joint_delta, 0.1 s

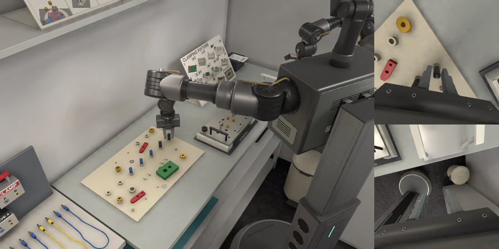R joints 108 37 -116 127 -69 3 -33, 428 -252 200, 0 0 -100, 50 -87 0, 44. L joints 89 47 -124 86 -55 2 -71, 517 430 42, 0 0 -100, -34 -94 0, 25. Torso joints 856. Base. Camera -552 832 1043, 70 -33 -63, -43 -90 0

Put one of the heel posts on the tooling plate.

L502500499501499501496475 B500500500
